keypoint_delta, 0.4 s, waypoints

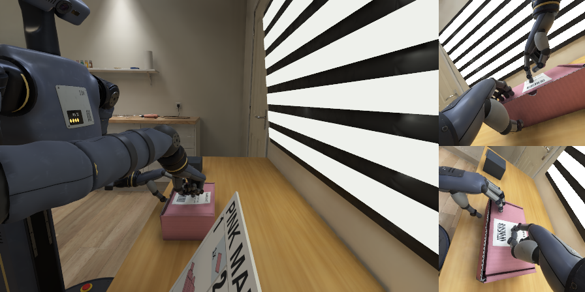R -94 290 538, -2 100 -5, 46 5 89, 0, tips 33 78 95, 29 110 121, 5 41 64, -10 38 58, -22 37 54. L -150 318 660, 73 68 -4, -68 72 -15, 59, tips 15 -10 125, 21 -83 125, 4 -85 125, -12 -84 122, -28 -85 110. Base. Camera 376, 0 22 98, 100 -2 0

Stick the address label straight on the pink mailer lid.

R527506499495499492495500492t500499500i499497501m500500500r500500500l500500500 L503504501506492502488515497t500499500i500500500m500508499r500502499l500500500 B500500500
